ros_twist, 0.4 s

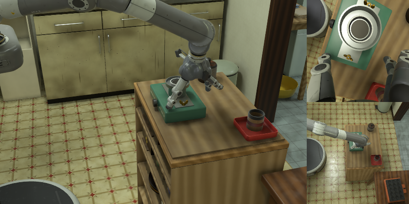R 706 -279 95, 4 24 -97, 98 16 8, 152, tips 0 -92 176, 30 121 160, 0 90 178, -30 122 160. Camera 64 -1343 803, 36 78 -51, 91 -42 0

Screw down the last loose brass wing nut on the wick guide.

twist: {linear: {x: -0.002, y: -0.007, z: 0.042}, angular: {x: -0.03, y: 0.01, z: 0.05}}
gripper: {position: 0.149}
thumb: {thumb_x: 0.000, thumb_y: 0.021, thumb_z: 0.000}
index: {index_x: 0.000, index_y: -0.004, index_z: 0.003}
middle: {middle_x: 0.000, middle_y: -0.021, middle_z: 0.000}
ring: {ring_x: 0.000, ring_y: -0.003, ring_z: 0.003}
